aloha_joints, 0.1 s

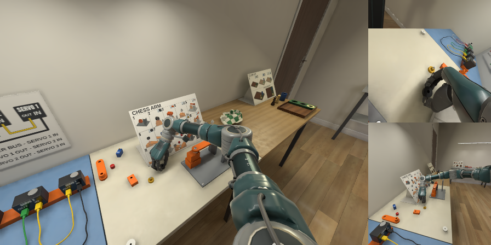R joints 70 57 -81 65 121 -80 -97, 538 -317 796, 0 1 -100, -13 99 1, 23, tips 14 26 124, 24 63 126, 6 64 125, -10 41 62, -21 39 56. Torso joints 627. Base. Head -44 33. Camera 118 -67 1369, 60 -58 -54, -70 -72 0
[1.217, 0.992, -1.409, 1.131, 2.113, -1.401, -1.696, 0.24, 0.014, 0.026, 0.124, 0.024, 0.063, 0.126, 0.006, 0.064, 0.125, -0.010, 0.041, 0.062, -0.021, 0.039, 0.056, 0.627, 0.000, 0.000, 0.000, -0.769, 0.570]

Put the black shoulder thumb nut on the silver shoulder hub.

[1.224, 0.998, -1.406, 1.140, 2.112, -1.408, -1.688, 0.08, 0.016, 0.037, 0.121, 0.023, 0.055, 0.124, 0.006, 0.059, 0.123, -0.010, 0.041, 0.061, -0.020, 0.039, 0.055, 0.627, 0.000, 0.000, 0.000, -0.768, 0.570]
